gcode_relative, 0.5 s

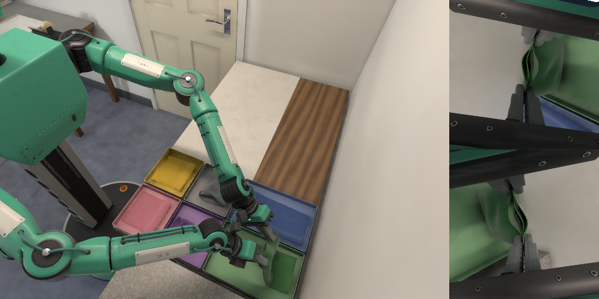R 889 -23 165, 71 19 -68, 69 1 72, 3. L 885 58 166, 71 -16 -69, -70 -1 -72, 4. Base. Camera 884 -277 1013, -27 55 -79, 90 44 0

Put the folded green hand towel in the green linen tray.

T1 G91 G1 X-33.6 Y-0.9 Z-30.4 A-0.3 B5.1 C-0.1 S0.0
T2 G91 G1 X-32.7 Y-1.3 Z-30.0 A0.0 B5.4 C0.0 S0.0
